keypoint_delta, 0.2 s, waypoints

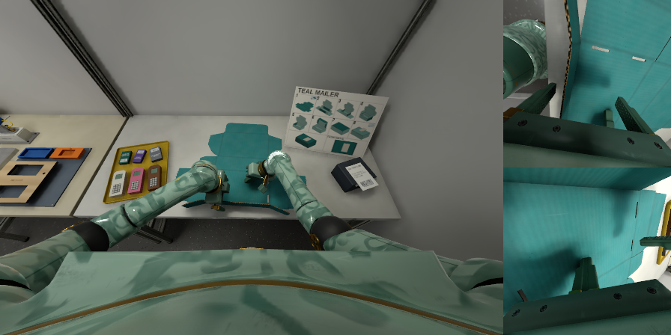R -18 671 363, -56 82 10, -83 -55 -6, 0. L -110 629 280, 13 98 17, 6 -18 98, 110. Base. Head 0 57. Camera 1547, 0 84 54, 100 0 0

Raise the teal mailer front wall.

R500508497502502498502503498 L495516488499514480497491477 B500500500
